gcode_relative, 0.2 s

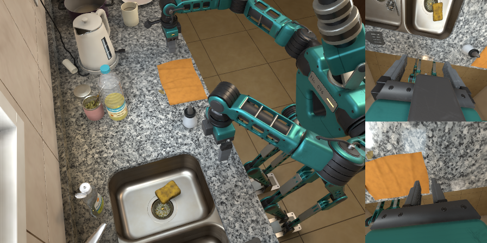R 474 -518 989, -1 1 -100, 0 -100 -1, 29. L 497 79 1136, 0 0 -100, 0 -100 0, 94. Camera 728 509 1929, -16 -55 -82, -96 29 -1

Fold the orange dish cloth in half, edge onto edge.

T1 G91 G1 X-6.1 Y-0.1 Z-26.6 A0.4 B-0.1 C-0.4 S22.1
